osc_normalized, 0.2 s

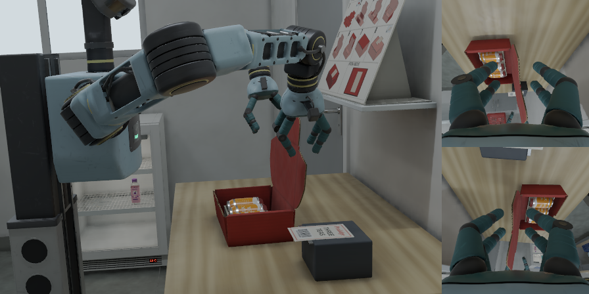R 483 -147 233, 4 36 -93, -100 -5 -7, 34, tips 19 -26 131, 19 25 131, -19 25 131, -19 -25 131. L 460 174 230, 9 -34 -94, 100 4 8, 55, tips 19 35 131, 19 -36 131, -19 -35 131, -19 35 131. Base. Camera 263 -1207 433, 5 98 -18, 100 -6 -5

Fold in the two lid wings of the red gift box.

[0.000, 0.000, 0.000, 0.000, 0.000, 0.000, 0.38, 0.000, 0.000, 0.000, 0.000, 0.000, 0.000, 0.000, 0.000, 0.000, 0.000, 0.000, 0.000, 0.003, -0.003, 0.000, 0.000, 0.000, 0.000, 0.01, 0.000, 0.000, 0.000, 0.000, 0.000, 0.000, 0.000, 0.000, 0.000, 0.000, 0.000, 0.000, 0.000, 0.000, 0.000]
